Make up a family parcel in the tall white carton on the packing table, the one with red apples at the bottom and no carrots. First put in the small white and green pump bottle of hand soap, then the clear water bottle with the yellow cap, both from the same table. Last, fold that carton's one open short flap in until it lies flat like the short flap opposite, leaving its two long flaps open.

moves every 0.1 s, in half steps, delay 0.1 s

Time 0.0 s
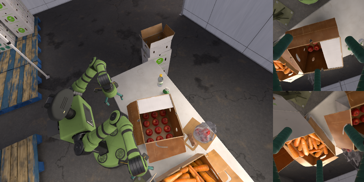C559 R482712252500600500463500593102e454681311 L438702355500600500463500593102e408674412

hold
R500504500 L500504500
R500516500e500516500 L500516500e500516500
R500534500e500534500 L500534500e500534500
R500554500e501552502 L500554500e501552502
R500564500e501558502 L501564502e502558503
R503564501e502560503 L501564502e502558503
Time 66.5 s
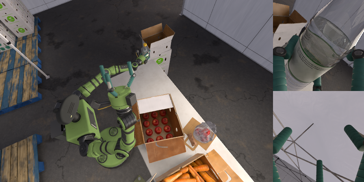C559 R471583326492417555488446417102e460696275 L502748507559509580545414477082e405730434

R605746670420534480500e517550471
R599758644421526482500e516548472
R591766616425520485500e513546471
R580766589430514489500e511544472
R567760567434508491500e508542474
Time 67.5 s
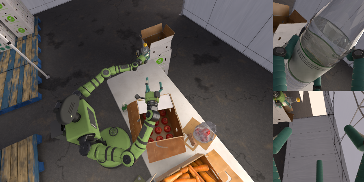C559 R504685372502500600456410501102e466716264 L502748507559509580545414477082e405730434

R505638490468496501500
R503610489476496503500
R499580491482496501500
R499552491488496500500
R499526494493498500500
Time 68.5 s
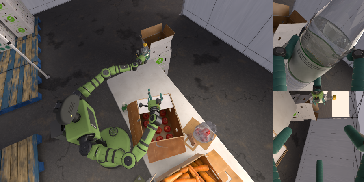C559 R506717371498525597455413521102e466721261 L502748507559509580545414477082e405731434

R498498497
hold
R498496497
hold
hold
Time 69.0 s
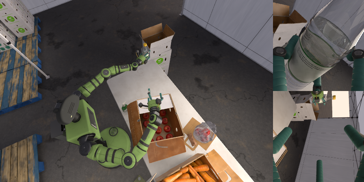C559 R506717370498525597455413521102e466721261 L502748507559509580545414477081e405731434

hold
R475512508492500502500
R449526519481502504500
R414544531469502507500
R395556538460502508500
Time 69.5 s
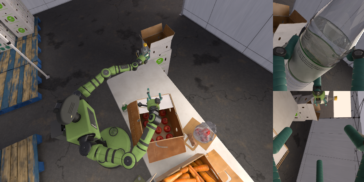C559 R503718372498528596456413524102e466720261 L502748507559509580545414477081e405731434

R380564542455502511500
R377568544452504510500
R377568544451504511500 L499498498
R378568541451504511500
R379568540451504511500
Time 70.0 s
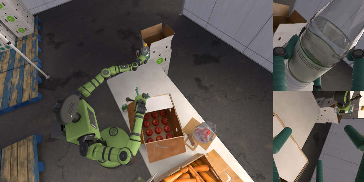C559 R480731381497556583463422551102e463705266 L502748507559509580545414477081e405731434

R378570541452504510500
R377568544452504510500e466436614
R375568545452502510500e459446625
R375568545452502510500
R379576543452502510500
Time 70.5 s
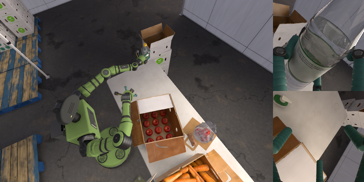C559 R454746390494580559469442576102e457691286 L502748507559509580545414477081e405730434

R388588540454504509500
R401604534459502509500
R424620525465502507500e469542610
R446632519474502507500e478554595
R468638510480502505500e488564577
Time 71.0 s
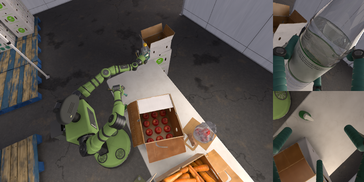C559 R432765398489595530474468591102e448692313 L502748507559509580545414477081e405730434

R483642506484502505500
R492638502488500503500e508592549
R494630501489500502500e512600539
R494606501491500501500e514596527
R496580500e512580516
